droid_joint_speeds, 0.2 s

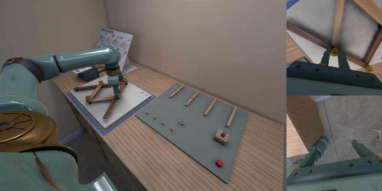R joints 169 83 -133 107 164 -147 83, 381 -469 1098, 0 0 -100, 0 -100 0, 110. L joints 79 85 -71 99 122 -107 -172, 429 512 913, 0 0 -100, 64 77 0, 25. Torso joints 264. Base. Camera 159 59 1309, 56 53 -63, 69 -73 0

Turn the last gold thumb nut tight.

[-0.03, 0.01, 0.00, 0.01, -0.04, 0.03, -0.02, 0.00, -0.64, -0.03, 0.67, -0.02, -0.03, -0.06, 0.00, 0.83, 0.008, 0.000, 0.000, 0.00]
